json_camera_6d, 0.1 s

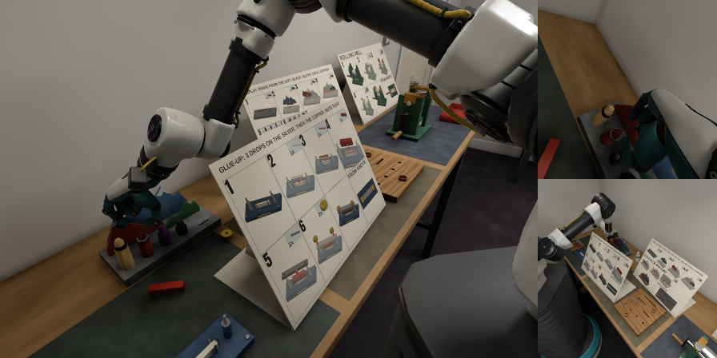R -259 93 582, 1 85 52, -99 -6 11, 16, tips 17 25 106, 17 69 108, 6 43 74, -10 40 66, -22 39 59. Base. Camera 1345, -4 -85 -52
{"arm": {"position": [-0.259, 0.093, 0.582], "rotation": [-0.120, 0.521, -0.845, -0.993, -0.057, 0.105], "gripper": 0.016, "thumb": [0.017, 0.025, 0.106], "index": [0.017, 0.069, 0.108], "middle": [0.006, 0.043, 0.074], "ring": [-0.010, 0.040, 0.066], "little": [-0.022, 0.039, 0.059]}, "base": [0.000, 0.000, 0.000]}

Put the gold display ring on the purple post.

{"arm": {"position": [-0.261, 0.057, 0.575], "rotation": [-0.155, 0.512, -0.845, -0.988, -0.096, 0.123], "gripper": 0.019, "thumb": [0.017, 0.023, 0.106], "index": [0.017, 0.071, 0.108], "middle": [0.007, 0.044, 0.073], "ring": [-0.010, 0.040, 0.066], "little": [-0.021, 0.039, 0.059]}, "base": [0.000, 0.000, 0.000]}
